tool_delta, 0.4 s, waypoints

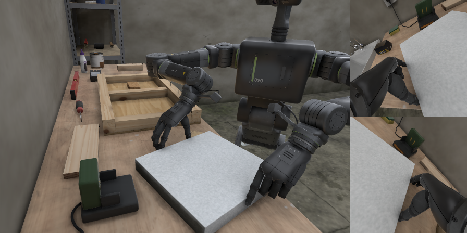R 11 390 649, 1 100 -2, -83 0 -57, 96, tips 13 -11 123, 20 106 124, 4 106 125, -13 107 122, -28 104 102. L 228 390 432, -10 99 11, 79 1 62, 72, tips 13 12 123, 14 -106 124, 6 -44 74, -10 -40 67, -21 -39 60. Camera 426, 1 41 91, 100 -3 0

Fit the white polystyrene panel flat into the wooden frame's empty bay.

R505515474500501487500t505499500i503500500 L511515476502513488499t506500501i502499500m500500500l500499500
